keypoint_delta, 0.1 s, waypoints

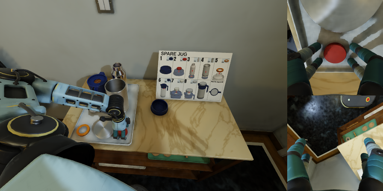R 426 317 11, 0 100 0, -83 0 56, 112, tips 19 -66 131, 19 66 131, -19 66 131, -19 -66 131. L -111 616 302, 0 100 0, 8 0 100, 55, tips 19 36 131, 19 -36 131, -19 -36 131, -19 36 131. Base. Head 34 48. Camera 636, 0 74 67, 100 0 0

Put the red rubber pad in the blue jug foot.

R500500500500500500500500500 L501500499498499490500499512t500495500i500505500m500505500r500495500 B500500500 E498500
